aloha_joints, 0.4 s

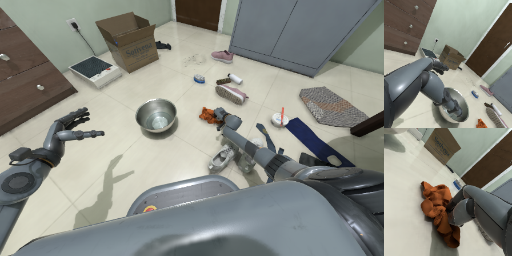R joints 15 29 -31 58 -7 -6 41, 656 -301 19, 37 -1 -93, 91 21 36, 0, tips 15 39 123, 24 50 125, 6 50 126, -13 47 121. L joints -40 46 21 130 -92 19 -144, 448 274 390, 55 -76 -35, -83 -55 -9, 96, tips 17 13 122, 29 -106 123, 6 -107 125, -18 -107 121. Torso joints 6. Camera 119 -14 749, 55 -11 -83, -20 -98 0
[-0.701, 0.801, 0.364, 2.268, -1.598, 0.338, -2.517, 1.00, 0.017, 0.013, 0.122, 0.029, -0.106, 0.123, 0.006, -0.107, 0.125, -0.018, -0.107, 0.121, 0.270, 0.500, -0.539, 1.011, -0.121, -0.097, 0.707, 0.00, 0.015, 0.039, 0.123, 0.024, 0.050, 0.125, 0.006, 0.050, 0.126, -0.013, 0.047, 0.121, 0.006]

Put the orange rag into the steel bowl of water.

[-0.704, 0.800, 0.368, 2.268, -1.599, 0.339, -2.515, 1.00, 0.017, 0.013, 0.122, 0.029, -0.106, 0.124, 0.006, -0.107, 0.125, -0.018, -0.107, 0.121, 0.320, 0.414, -0.514, 0.943, -0.151, -0.119, 0.675, 0.00, 0.021, 0.068, 0.110, 0.022, 0.031, 0.117, 0.006, 0.039, 0.120, -0.012, 0.048, 0.121, 0.006]
